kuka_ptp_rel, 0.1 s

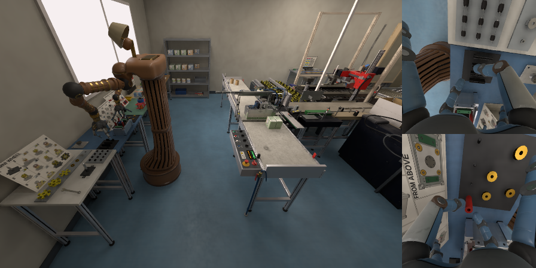R joints 50 82 -131 119 60 -59 -64, 484 -224 84, -1 0 -100, -81 59 1, 32, tips 0 -25 179, 146 0 158, 0 26 179, -144 0 159. L joints 73 104 -136 137 62 -50 -59, 386 387 196, 0 0 -100, 61 79 0, 37, tips 0 28 178, 146 0 158, 0 -28 179, -146 0 157. Torso joints 527. Base. Camera -602 1650 1101, -1 -82 -58, -100 1 0

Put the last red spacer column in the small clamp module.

R: PTP_REL {A1 -0.02, A2 -0.09, A3 -0.06, A4 -0.07, A5 -0.10, A6 0.02, A7 0.03}
R: GRIP(31.2)
L: GRIP(37.1)
